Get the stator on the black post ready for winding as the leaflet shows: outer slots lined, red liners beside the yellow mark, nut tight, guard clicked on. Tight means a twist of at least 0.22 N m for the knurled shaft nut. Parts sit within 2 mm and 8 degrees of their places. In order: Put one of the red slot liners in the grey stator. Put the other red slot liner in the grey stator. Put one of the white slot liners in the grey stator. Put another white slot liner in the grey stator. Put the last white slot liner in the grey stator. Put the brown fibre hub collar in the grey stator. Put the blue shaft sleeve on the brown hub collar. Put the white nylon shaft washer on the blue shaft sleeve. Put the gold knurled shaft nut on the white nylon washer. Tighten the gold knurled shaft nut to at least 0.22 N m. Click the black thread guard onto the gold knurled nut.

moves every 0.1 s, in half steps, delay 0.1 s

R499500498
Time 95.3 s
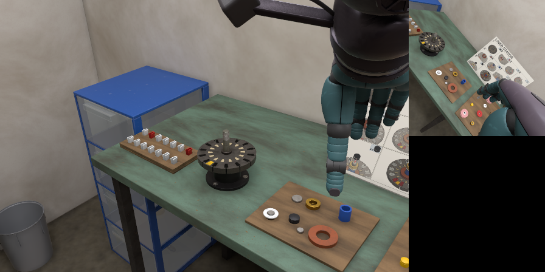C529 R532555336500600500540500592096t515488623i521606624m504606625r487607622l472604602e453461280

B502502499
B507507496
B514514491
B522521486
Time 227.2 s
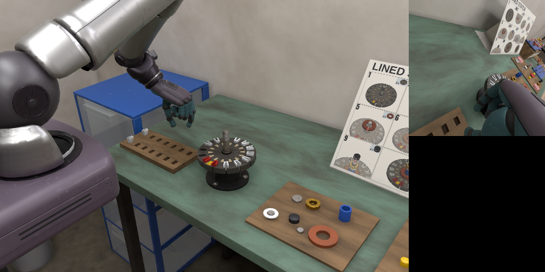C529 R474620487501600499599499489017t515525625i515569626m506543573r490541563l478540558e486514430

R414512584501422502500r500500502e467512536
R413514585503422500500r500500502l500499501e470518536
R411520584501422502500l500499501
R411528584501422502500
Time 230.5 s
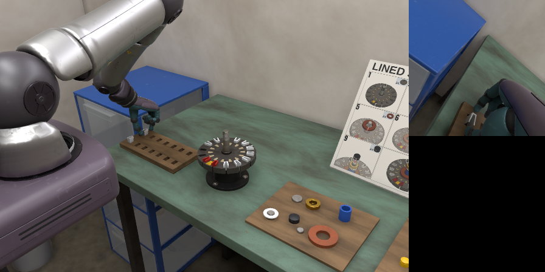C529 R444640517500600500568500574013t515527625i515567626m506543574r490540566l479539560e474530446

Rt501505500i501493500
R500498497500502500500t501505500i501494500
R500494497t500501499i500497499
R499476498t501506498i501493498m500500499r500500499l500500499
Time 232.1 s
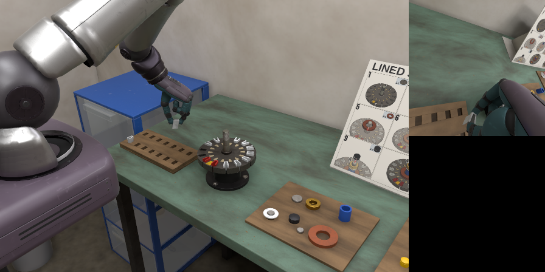C529 R475616481484599498598516508005t515533624i516560626m506544565r491541557l479540552e491506419

R593508384499564514500m500501498r499501499l500501499
R571512410501548510500
R549514437501532507500
R527512464500518503500
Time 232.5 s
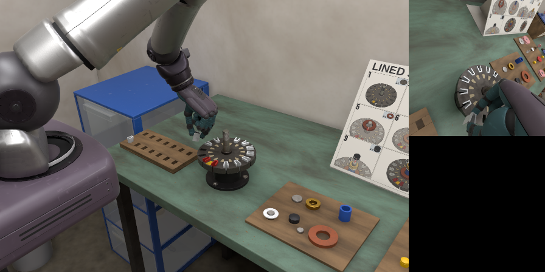C529 R488617465478597504595523478005t515533624i516560626m506545563r490542557l479541552e498504403

R514508480t503514496r500502499l500501499
hold
hold
hold
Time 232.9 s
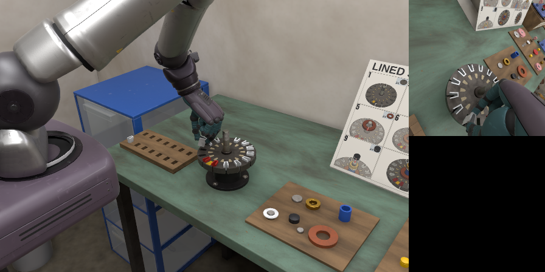C529 R491619461477597506592524470005t516532624i516560626m506545563r490543556l478542551e500504400

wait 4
R497500500
hold
hold
hold
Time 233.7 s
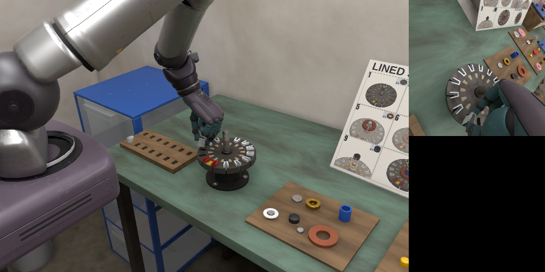C529 R491619461477597506592524470005t516532624i516560626m506545563r490543556l478542551e500504400

R498502494
R496506493
R499510493
R502512493
R508510493
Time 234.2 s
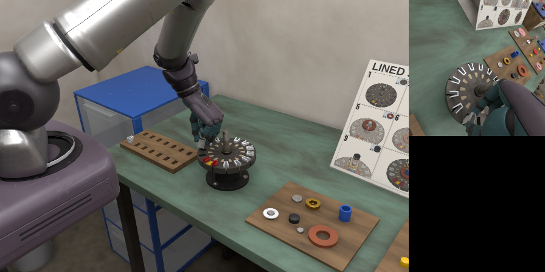C529 R491619460477597506592524470005t516532624i516560626m506545563r490543556l478542551e500505400

R512506495
R510502497499500496500
R506500498498500491500
R496500498494500481500
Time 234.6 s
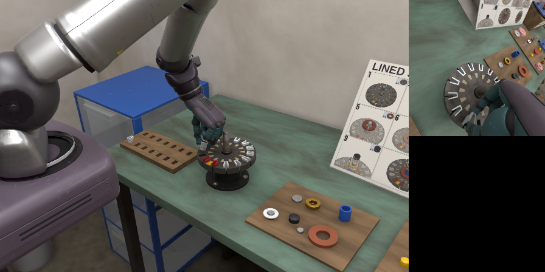C529 R492621460477597506592524470005t516532624i516560626m506545563r490543556l478542551e500506400

R492502499492500472500
R489504502491500468500
R487508503491500468500
R489510502492500475500
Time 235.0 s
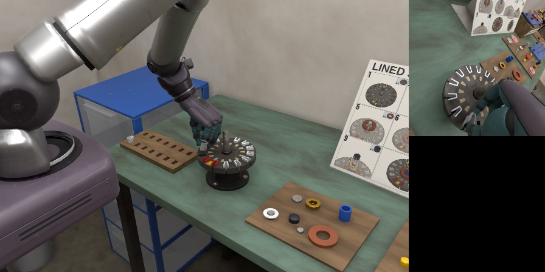C529 R492622460489599502595511470005t516532624i516560626m506545563r490543556l478542551e497505407

R492510499496500483500
hold
R497504497499500496500
hold
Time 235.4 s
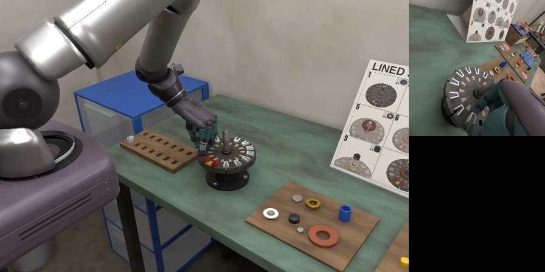C529 R491623460501600499595499469005t516532624i516560626m506545563r490543556l478542551e494507415

hold
hold
R499498498t500511497i501489497
Rt500504499i500496499
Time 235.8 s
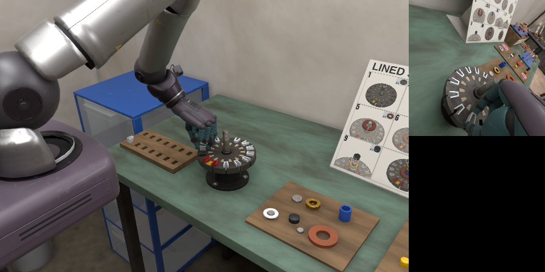C529 R491624460501600499595498469005t516532624i516560626m506545563r490543556l478542551e494507416

Rt500499500i500501500
R499496498500498500500t500497500i500503500
R491484505500494500500t500495500i500505500e500494494
R479472515500488500500t500493500i499508499m500498503r500498504l500498504
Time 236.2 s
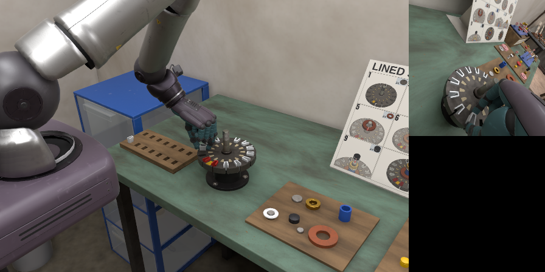C529 R491623460501600499595498470008t515531624i516562626m506545563r490543556l478542551e494507416

R452472539501474502500t500495500i499506499m500499504r500499503l500499503
R421480562501456502500t500498500m500499508r500498507l501498506
R396490581501442502500i500501500m500500505r500499504l500499503
R381496589500434500500i500499500r500500504l500500503e458512565
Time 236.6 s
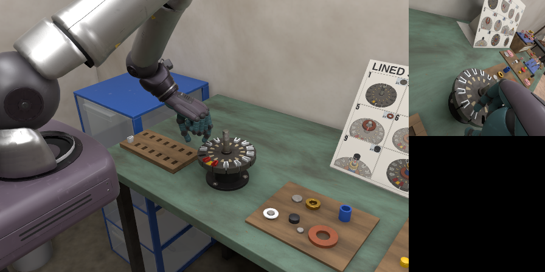C529 R485620465501600499598499482017t515525624i515569625m506544567r490542560l478540554e491506417

R377504593501432502500m500500502r500500502l500500502e457518566
R376510595501430502500m500500502r500500502e457526566
R376514595501430502500m500500502r500500502e454530566
R377516593501428502500m500500502r500500502l501500501e456534562
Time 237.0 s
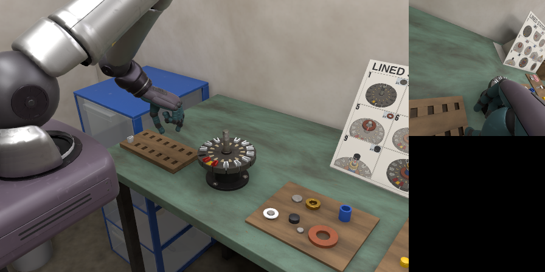C529 R466620481501600499598499519016t515525624i515569625m506543571r490541564l478540558e484508428

R380522590501430502500m500500502r500499501
R384528586501432502500m500500502r500499501
R395540577501440502500l500499501
R411546566501450502500
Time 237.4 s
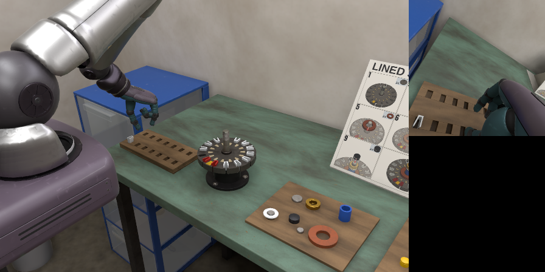C529 R446624496501600499584500555016t515525624i515569625m506543573r490541566l479540559e477514438

R438550545501466502500
R465544527501480502500
R486530512
R494516502
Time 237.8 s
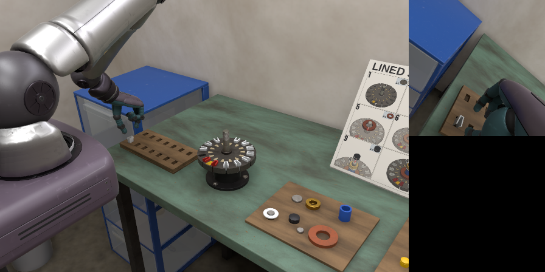C529 R434631505500600499569501572016t515525624i515568625m506543574r490540566l479539559e471520445

R499506498
hold
hold
hold
